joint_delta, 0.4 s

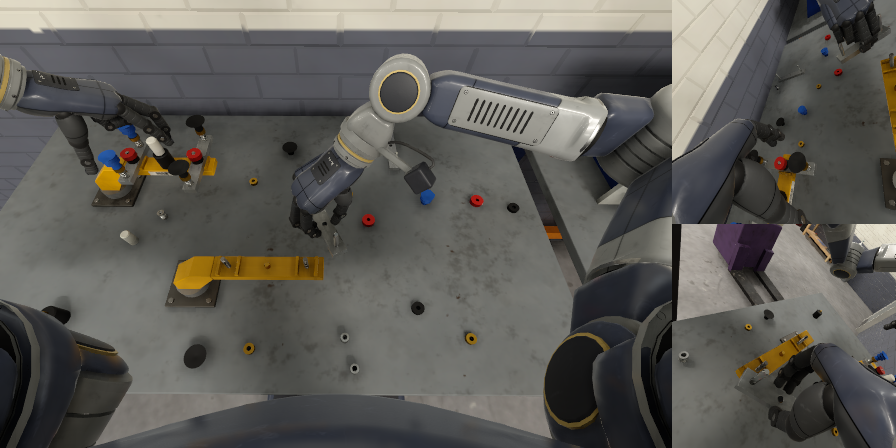R joints 28 89 -86 102 115 -67 -46, 341 20 170, 0 -1 -100, -43 90 -1, 21, tips 15 28 124, 24 64 125, 6 64 125, -10 42 56, -22 42 51. L joints 72 71 -49 94 95 -101 -36, 433 333 244, 0 0 -100, -58 82 0, 96, tips 15 12 123, 23 -106 124, 6 -106 125, -10 -40 66, -21 -39 60. Torso joints 605. Base. Head 0 60. Camera 100 1 590, 50 0 -87, 0 -100 0

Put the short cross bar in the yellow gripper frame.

R353577469511410641799485t501516496i499492498m500492497r500500500l501500501 L500498499500499501499500t500500500i500500500m500500500r500500500l500501500 B500500500
